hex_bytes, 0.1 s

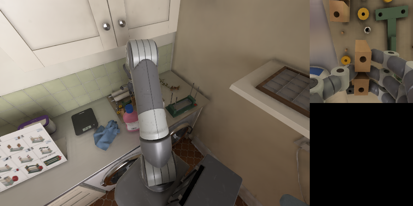R -155 727 688, 0 100 0, -40 0 92, 13, tips 0 -19 174, 30 20 177, 0 18 177, -30 21 177. Base. Head -49 49. Camera 861, 0 76 65, 100 0 0

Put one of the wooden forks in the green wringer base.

7927E67AB7CD82888DFFF800800800800800800800800800800800800800800800800800
